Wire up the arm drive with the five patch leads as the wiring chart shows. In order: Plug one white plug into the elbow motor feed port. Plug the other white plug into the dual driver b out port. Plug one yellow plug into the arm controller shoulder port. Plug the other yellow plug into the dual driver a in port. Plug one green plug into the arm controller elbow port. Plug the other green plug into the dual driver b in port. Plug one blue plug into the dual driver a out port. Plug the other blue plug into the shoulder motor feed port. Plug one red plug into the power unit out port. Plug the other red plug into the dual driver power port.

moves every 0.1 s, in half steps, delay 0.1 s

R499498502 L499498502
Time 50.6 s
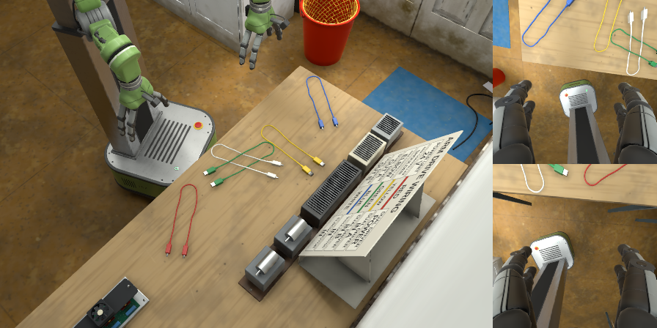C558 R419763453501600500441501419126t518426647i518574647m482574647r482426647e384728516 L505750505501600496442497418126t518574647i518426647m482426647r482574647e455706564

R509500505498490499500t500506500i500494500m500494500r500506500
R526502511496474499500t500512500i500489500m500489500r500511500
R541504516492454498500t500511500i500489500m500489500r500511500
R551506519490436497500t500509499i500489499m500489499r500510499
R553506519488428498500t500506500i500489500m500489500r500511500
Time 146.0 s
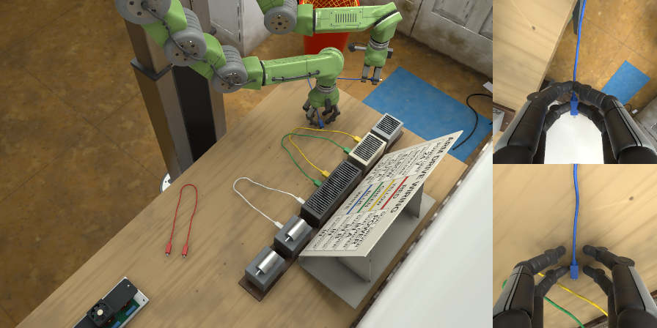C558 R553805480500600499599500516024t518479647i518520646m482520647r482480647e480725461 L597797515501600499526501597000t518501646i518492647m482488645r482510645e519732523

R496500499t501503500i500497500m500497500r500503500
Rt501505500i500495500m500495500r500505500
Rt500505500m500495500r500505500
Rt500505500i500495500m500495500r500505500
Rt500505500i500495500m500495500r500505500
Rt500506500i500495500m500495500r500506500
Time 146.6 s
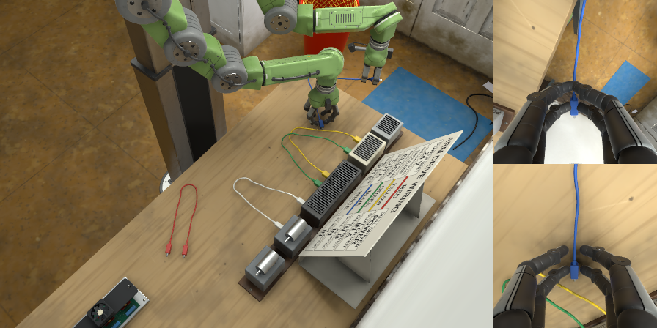C558 R552805480500600499599500516013t518485647i518514647m482515647r482485647e480725461 L597797515501600499526501597000t518501646i518492647m482488645r482510645e519732523

Rt500506500i500495500m500498500r500506500
R498500499t500506500i500495500m500500499r500501500
Rt500506500i500495500m500500499
Rt500506500i500495500r500500499
Rt500506500i500494500
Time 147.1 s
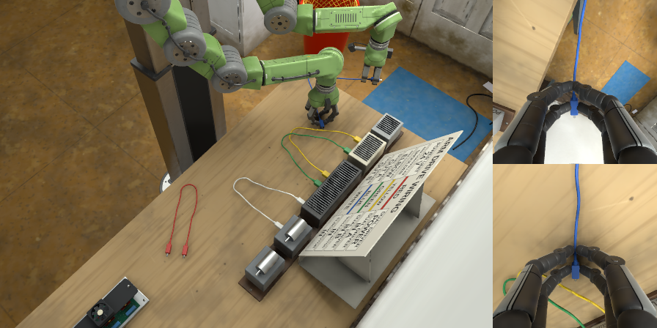C558 R552805480500600499599500516000t519493647i518509647m482514647r482487647e480725461 L597797515501600499526501597000t518501646i518492647m482488645r482510645e519732523

Rt500507499i500493499
Rt500504498i500496498r500503499
Rt500517491i500477488m500480492r500522491
Rt500529481i500461473m500463478r500538477
Rt500536473i500452459m500454465r500546464
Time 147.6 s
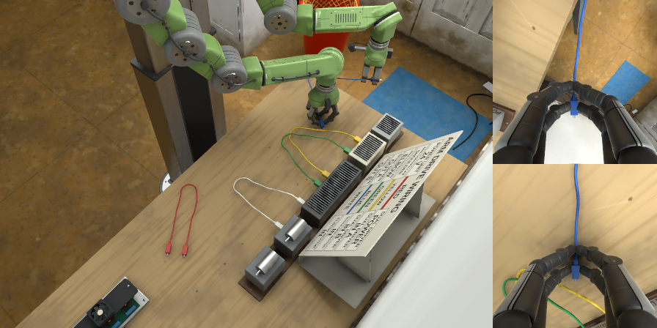C558 R553805480500600499599500516000t519496647i518507648m482513646r482489646e480725461 L597797515501600499526501597000t518501646i518492647m482488645r482510645e519732523

Rt500534474i500453460m500455466r500545465
Rt500532476i500454461
Rr500544466
hold
R496488499 L497486501
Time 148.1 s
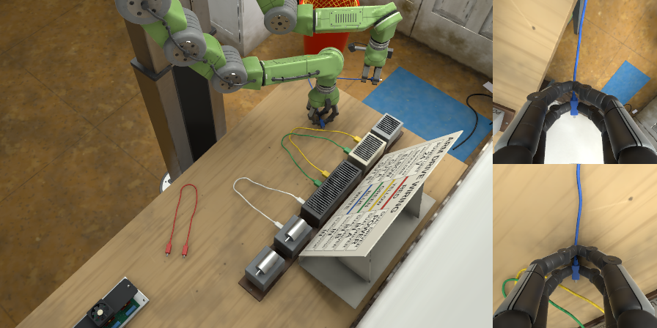C558 R553805480500600499599500516000t519498646i518507647m482512646r482490646e480725461 L597797515501600499526501597000t518501646i518492647m482488645r482510645e519732523

R496462499 L497460501
R494436494499496497500 L496430499
R480422477500494494500 L497404497502504501500
R466430455502492492500 L492394480502506501500
R452456429501488490500 L483404448501508503500
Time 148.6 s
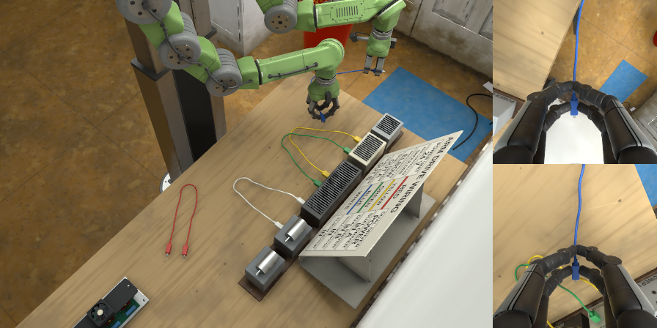C558 R551794478503600499598497518000t519498646i518507647m482512646r482490646e474727459 L597783515501600500527500596000t518501646i518492647m482488645r482510645e519731523

R439480410501486492500 L476426419501508503500
R432494398499484497500 L472454400499508502500
R430498393496482501500 L468476391499510502500
R430500393496482501500 L468492386499510504500
R429502397495480503500 L467498384499510504500
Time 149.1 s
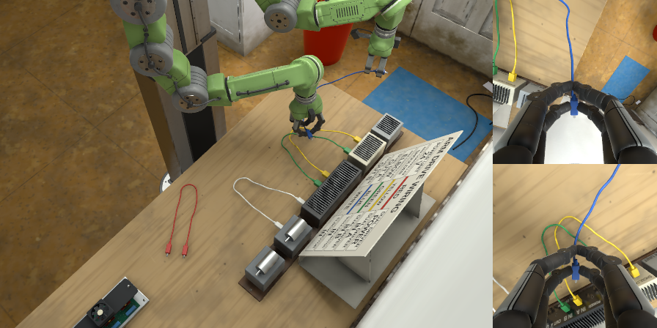C558 R534787451509600501594491533000t519498646i518507647m482512646r482490646e450733450 L590766491501600501535499594000t518501646i518492647m482488645r482510645e522727517

R432502398495480503500 L466498386499512502500
R432500398495480503500 L462498386499512502500
R432500400495480503500 L453498386497512501500
R433500402494480504500 L441498392497512501500
R435500403494480504500m500456467 L429498403497512501500
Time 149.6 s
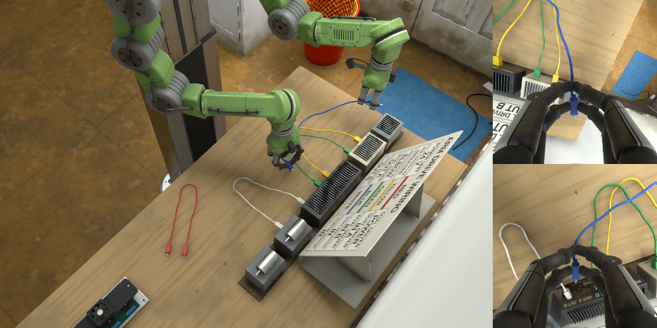C558 R518787427508600500587493549000t519498646i518507647m482512646r482490646e440733450 L581767463499600501544499590000t518501646i518492647m482488645r482510645e525726509

R435500403494480504500 L415498413499512502500
R436500405494482504500 L404498426499512502500
R434500405494482506500 L393498440499512502500
R435500403494482506500 L388498451499512502500
R436500401496484505500 L386500456499512502500
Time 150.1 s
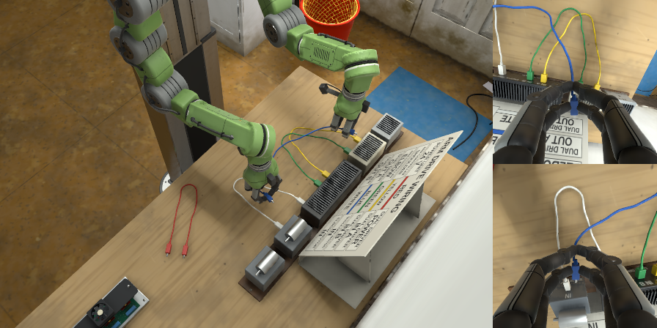C558 R501788400505600498577498564000t519498646i518507647m482512646r482490646e439732451 L558766441499600502553499585000t518501646i518492647m482488645r482510645e520726502

R434502398498486506500 L385502458499512504500
R439506398499488508500 L388508457499510504500
R452518402507488511500 L392518452499510502500
R472530419510492509500 L413538450499510502500
R496538448504496506500 L455568452499508504500
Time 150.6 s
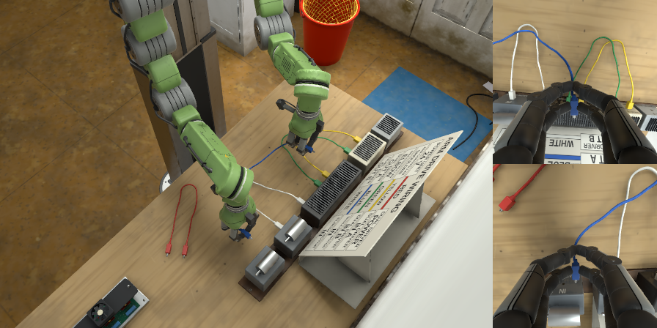C558 R485791371499600502568499574000t519498646i518507647m482512646r482490646e449730435 L526769427498600503563499578000t518501646i518492647m482488645r482510645e511728497

R511532478 L495588456499506504500
R510514495 L523596463497506501500
L533588471
L528566478496502501500
R499498504 L520540485
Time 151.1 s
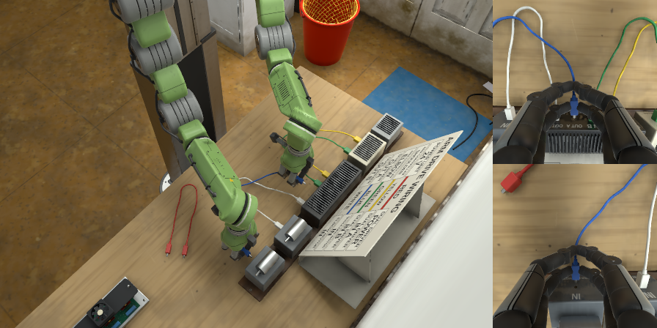C558 R486796366497600503567500574000t519498646i518507647m482512646r482490646e450730432 L527793416497600504567499575000t518501646i518492647m482488645r482510645e514727488

L510516495
hold
hold
hold
hold
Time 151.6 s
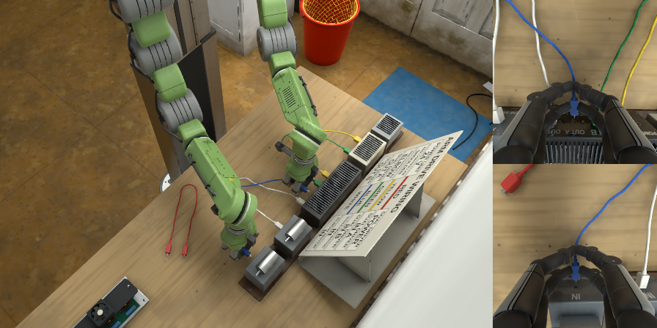C558 R486796366497600503567500574000t519498646i518507647m482512646r482490646e450730432 L529796414497600503567500574000t518501646i518492647m482488645r482510645e514726487

hold
L501500503
L503500503
hold
R501498504
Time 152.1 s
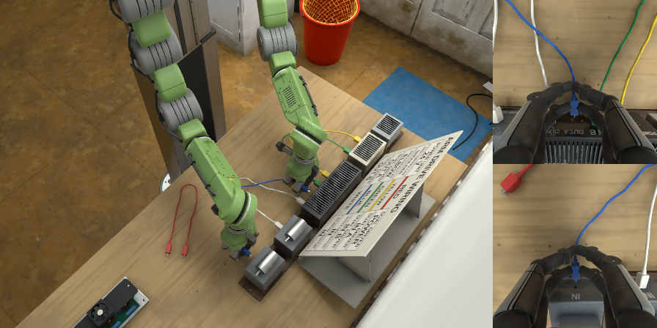C558 R486796366497600503567500574000t519498646i518507647m482512646r482490646e450730432 L530796414497600502567500574000t518501646i518492647m482488645r482510645e514726488

hold
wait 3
L499498502
R501498498 L502498501500502500500
R504498493 L507498498500506500500
R508498490 L509500497500508500500
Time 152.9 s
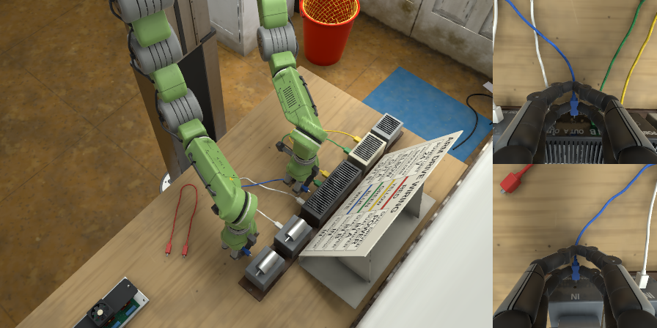C558 R486796366497600503567500574000t519498646i518507647m482512646r482490646e451730431 L530796414497600503568500574000t518501646i518492647m482488645r482510645e515726487

R509500492 L508500494
R508500494498498499500 L508498494498502499500
R508498494497498497500 L510498495495500496500
R511498493496500494500 L511500493
R512496489 L511498491
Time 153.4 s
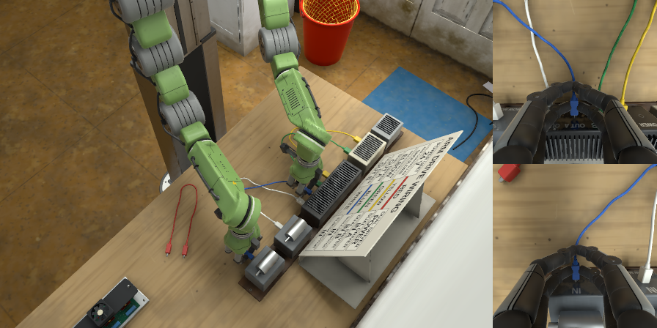C558 R488797363498600502566500575000t519498646i518507647m482512646r482490646e452730430 L532797412499600501570500571000t518501646i518492647m482488645r482510645e515725485

R514496488 L516496489499500497500
R518496485 L520496485
R518494483 L518496485
L517496487
R509496490 L514496488
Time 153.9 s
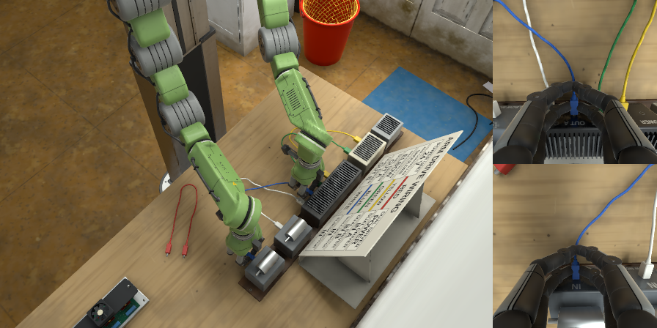C558 R490797362499600501567499575000t519498646i518507647m482512646r482490646e453729428 L533797411499600502570500571000t518501646i518492647m482488645r482510645e516724483

R503496497 L506496496
R500496500 L499496502
R497496503 L496496505
R496496505 L496496507
hold
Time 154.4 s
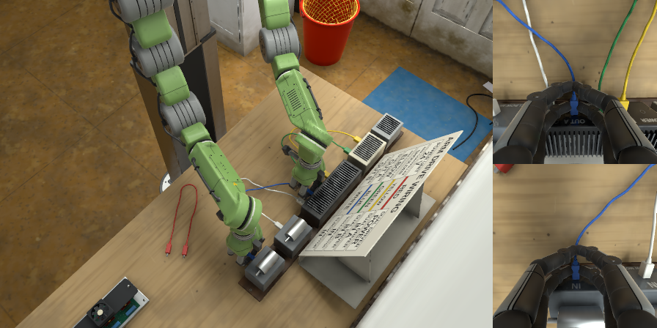C558 R490797362499600501566500575000t519498646i518507647m482512646r482490646e453729429 L534797410499600501570500571000t518501646i518492647m482488645r482510645e516725484

hold
hold
R497492503 L499498504
hold
hold
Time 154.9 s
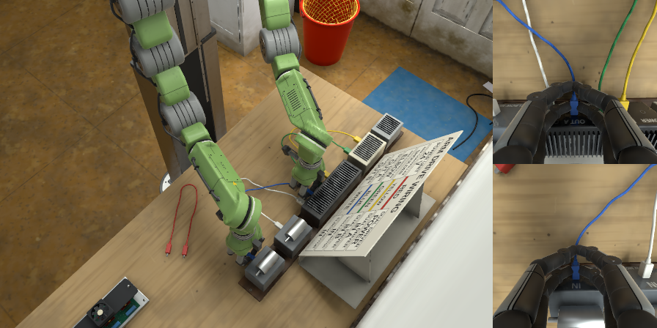C558 R490796362500600501566500575000t519498646i518507647m482512646r482490646e452730429 L534797410499600501570500572000t518501646i518492647m482488645r482510645e516725485

hold
R496488505 L499498504
hold
hold
hold
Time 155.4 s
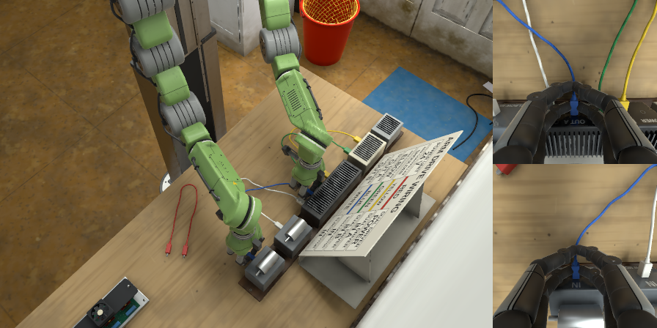C558 R489796362499600501566500575000t519498646i518507647m482512646r482490646e452729429 L534797410500600501570500572000t518501646i518492647m482488645r482510645e516725485

hold
Rt500528479i500457465m500459471r500541470 Lt500471479i500543466m500540472r500461473
Rt500511491i500476484m500476487r500523486 Lt500489491i500524484m500524487r500478488
Rt500490499i500502497m500499498r500500498 Lt500511499i500498497m500501499r500501499
Rt500483501i500513500m500508501r500490501 Lt500518500i500488499m500492501r500510501
R497494503i500516501m500508501r500489501 Lt500519501i500485501m500491501r500510501
Ri500514502m500508501r500490501 Lt500512502i500485502m500491501r500510502
R501500503i500506500m500503500r500496500 Lt500503501i500495501m500496501r500506502
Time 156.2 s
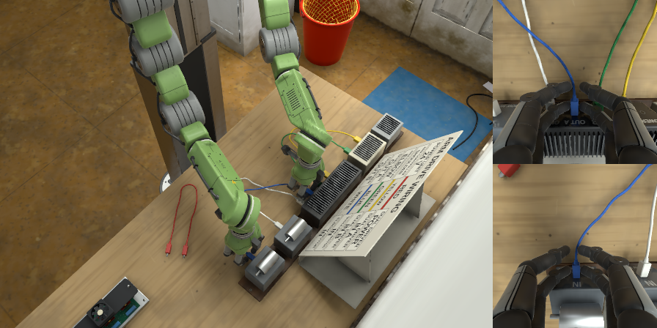C558 R489795362500600501567500575020t519482646i518518647m482519647r482481647e452729430 L533797411500600501570500571021t518520646i518482646m482482646r482517646e516725485

Ri500501500 Lm500497500r500505501
Ri500499500m500499500r500501500 Lm500498501r500505501
Li500501500
Lm500497501r500506502
hold
